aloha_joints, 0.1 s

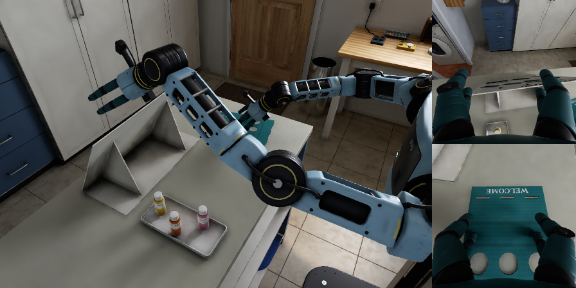R joints 54 52 -64 90 -134 50 -54, 646 -269 27, 66 9 -74, 12 -99 -1, 100, tips 19 -58 131, 19 58 131, -19 59 131, -19 -58 131. L joints 92 9 -33 38 -143 68 -87, 787 183 369, 80 -15 -57, -18 -98 0, 112, tips 19 66 131, 19 -66 131, -19 -66 131, -19 66 131. Torso joints 683. Base. Camera 269 654 757, 36 -67 -65, -89 -46 -1
[1.599, 0.159, -0.577, 0.662, -2.500, 1.180, -1.513, 1.00, 0.019, 0.066, 0.131, 0.019, -0.066, 0.131, -0.019, -0.066, 0.131, -0.019, 0.066, 0.131, 0.945, 0.902, -1.116, 1.572, -2.345, 0.875, -0.942, 0.89, 0.019, -0.058, 0.131, 0.019, 0.058, 0.131, -0.019, 0.059, 0.131, -0.019, -0.058, 0.131, 0.683, 0.000, 0.000, 0.000]

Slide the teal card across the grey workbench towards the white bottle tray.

[1.602, 0.156, -0.578, 0.653, -2.501, 1.177, -1.515, 1.00, 0.019, 0.066, 0.131, 0.019, -0.066, 0.131, -0.019, -0.066, 0.131, -0.019, 0.066, 0.131, 0.893, 0.953, -1.120, 1.769, -2.440, 0.993, -0.755, 0.90, 0.019, -0.058, 0.131, 0.019, 0.058, 0.132, -0.019, 0.056, 0.132, -0.019, -0.058, 0.132, 0.682, 0.000, 0.000, 0.000]
